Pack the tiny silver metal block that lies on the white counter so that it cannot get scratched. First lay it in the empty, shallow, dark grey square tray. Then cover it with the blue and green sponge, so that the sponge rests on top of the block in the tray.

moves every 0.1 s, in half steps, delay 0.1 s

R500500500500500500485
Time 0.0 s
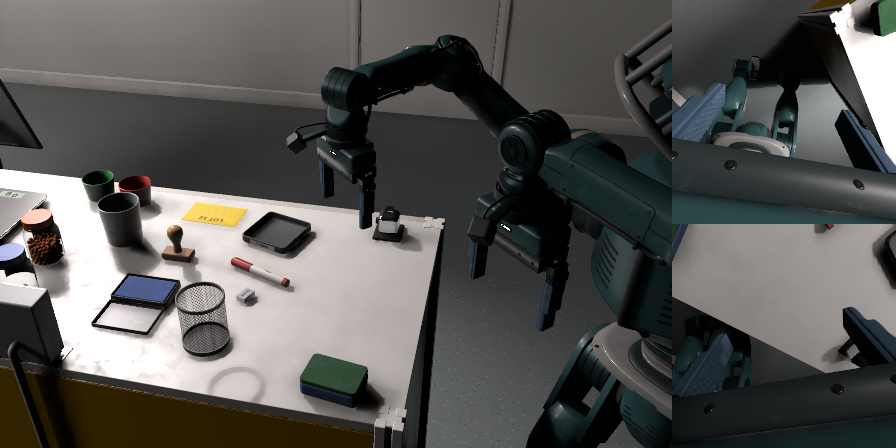C533 R504656505502600497448504585110e551609560 L552637422501600497446503584110e602594365

R490504499500508502500
R474508498498518504474
R458512497498526506500
R450514496498532506477
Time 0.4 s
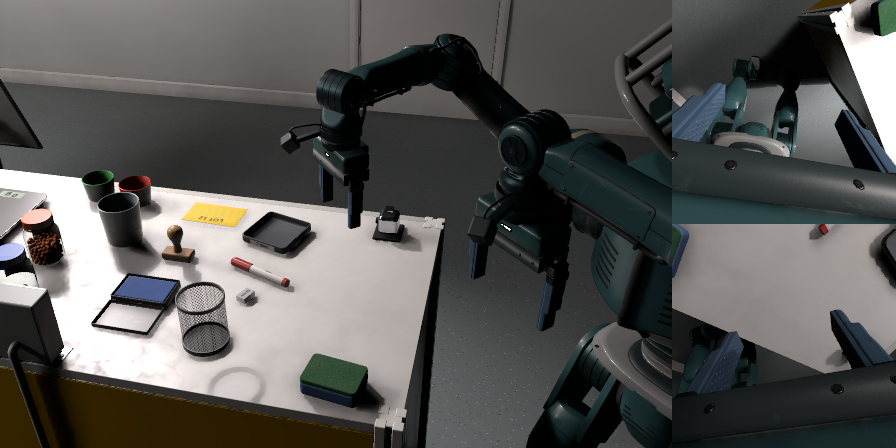C533 R500657505500600495456504590084e550609559 L552637422501600497446503584110e602594365

R442518498498534506500
R434524497497534508487
R430528497497532508500
R430532497497532508500
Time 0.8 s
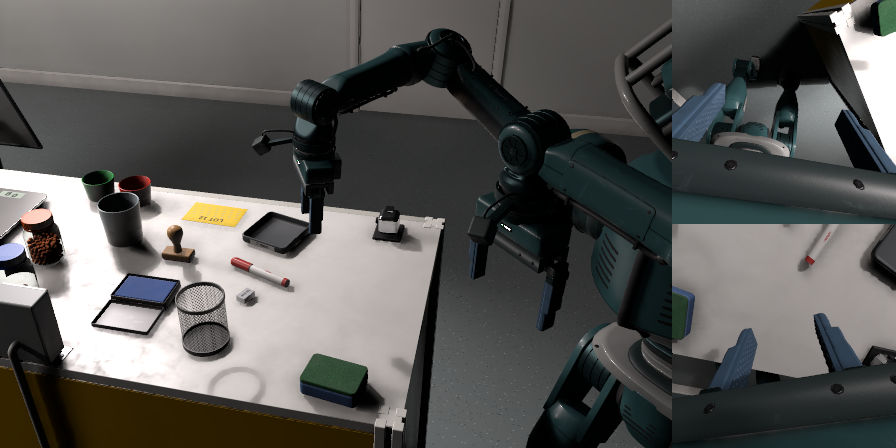C533 R487662504494600495480504598058e546605554 L552637422501600497446503584110e602594365

R434538497499534508500
R438542498499534508500
R440548500499534508500
R442552502501534510500
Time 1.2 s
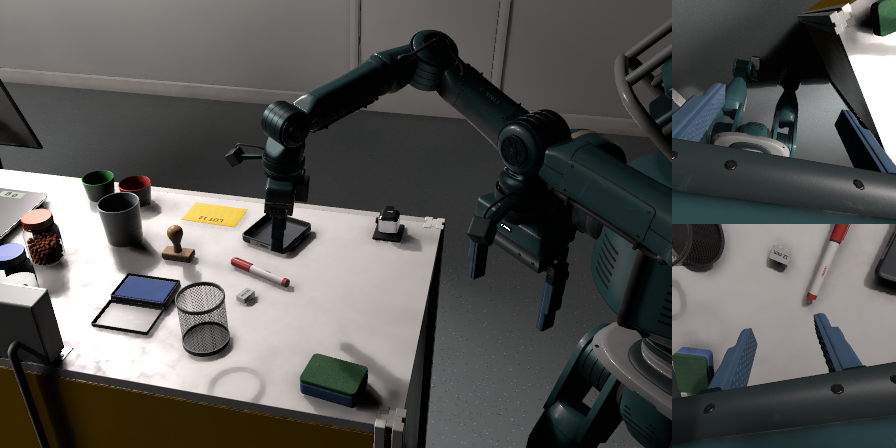C533 R473670502488599496505504600058e539603545 L552637422501600497446503584110e602594365

R448556504501534510500
R454560505501532508500
R461562507501532508500
R471558506501534508500
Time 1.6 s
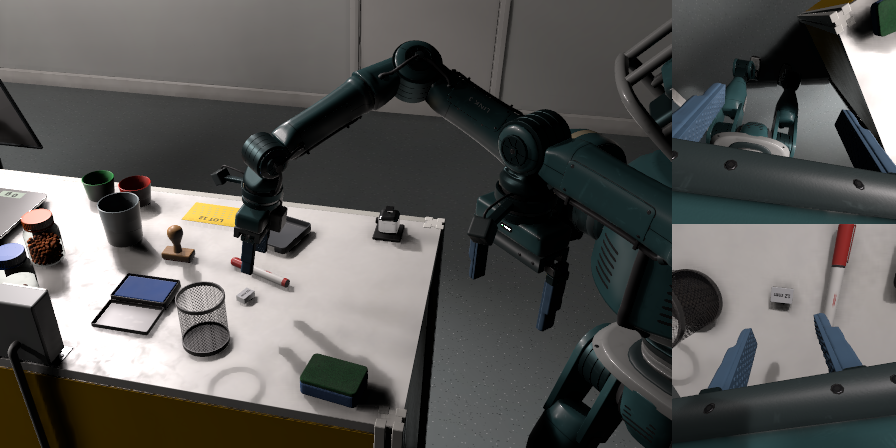C533 R463681503483599501527504596058e532605537 L552637422501600497446503584110e602594365

R482554505504534506500
R486548505504532506500
R490542505502524506500
R492532503502514504500
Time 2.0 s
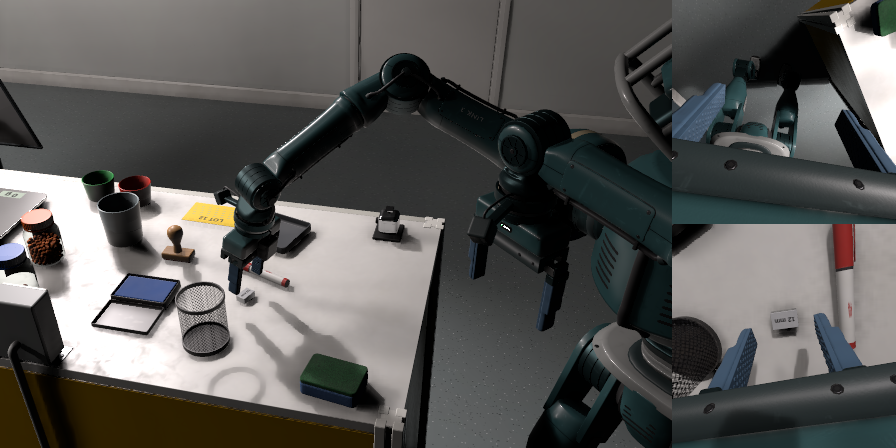C533 R458695504479597509552504585058e527607530 L552637421501600497446503584110e602594365

R496518502502506502500
R498506500
R502502500500500500500
hold
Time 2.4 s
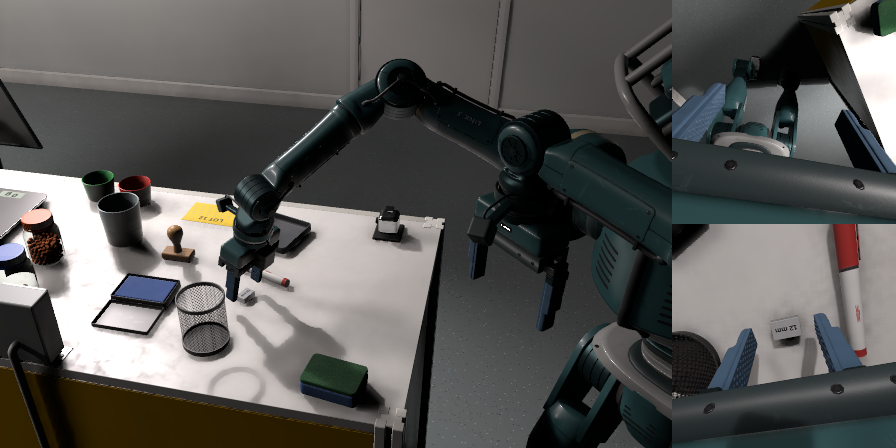C533 R457698504478597510556504583058e525609527 L552637422501600497446503584110e602594365

R500500500
R500506500
R502516502500500500484
R500518502
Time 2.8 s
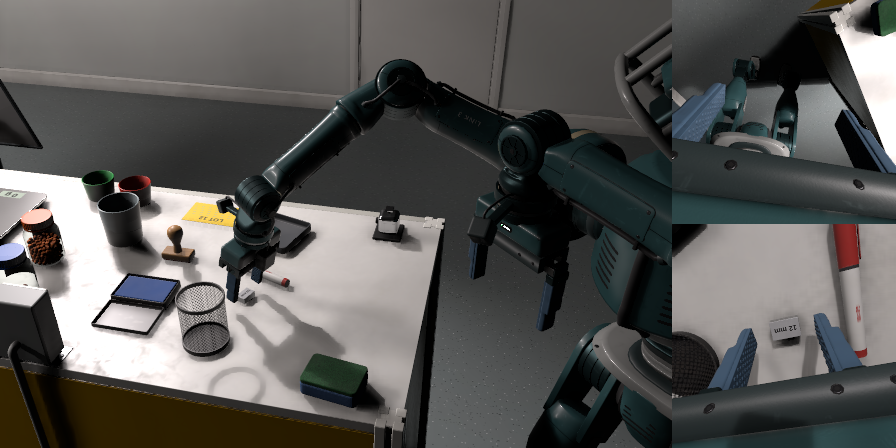C533 R457699504478597510556504583058e525609527 L552637422501600497446503584110e602594365

R498516500
R498510498
hold
hold
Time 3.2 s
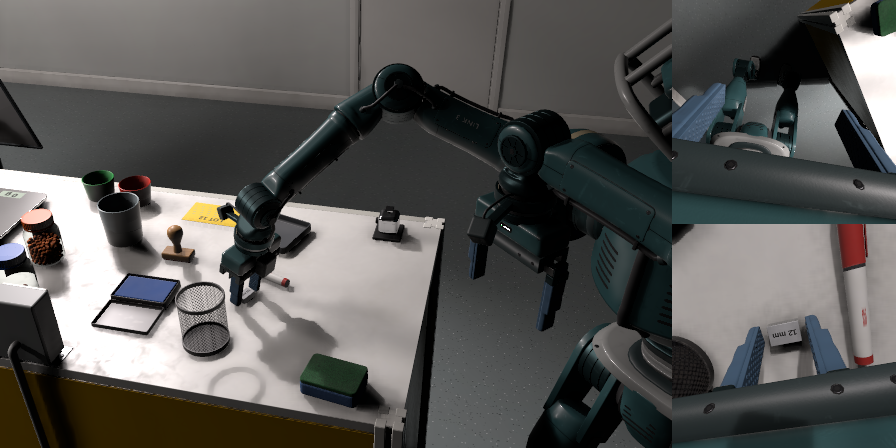C533 R457702504478597510556504583042e524611527 L552637422501600497446503584110e602594365

R500500500500500500460
R500500502500500500460
R500500502500500500463
hold
hold
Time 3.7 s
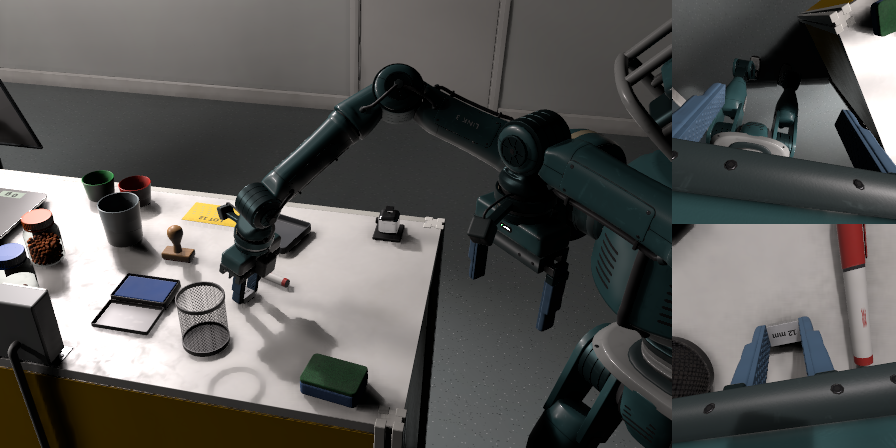C533 R457702504478597510556504583030e524611527 L552637422501600497446503584110e602594365

hold
R502480498
R502460500
R505444518500496500500
R509440541500492500500
